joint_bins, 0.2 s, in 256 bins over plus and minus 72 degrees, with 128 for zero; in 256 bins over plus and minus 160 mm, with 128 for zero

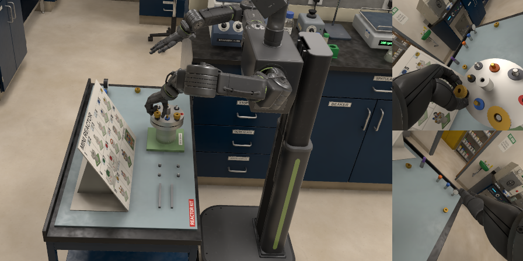R joints 96 99 -96 133 66 -60 39, 407 -370 209, 0 -1 -100, 100 1 0, 23, tips 46 87 62, 23 120 82, 4 125 91, -15 122 82, -33 103 72. L joints 115 31 -126 125 53 -48 84, 451 40 169, -2 1 -100, -88 47 2, 31, tips 13 -18 105, 20 -61 105, 5 -62 105, -9 -34 55, -18 -33 50. Torso joints 730. Base. Camera 452 1534 1146, -8 -82 -57, -100 4 8

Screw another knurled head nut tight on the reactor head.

128 128 128 128 128 128 128 74 128 128 128 128 128 128 128 128 128 128 128 128 128 128 128 126 115 133 123 141 100 164 99 128 128 128 128 128 128 128 128 128 128 128 128 128 128 128 128 128 128 128
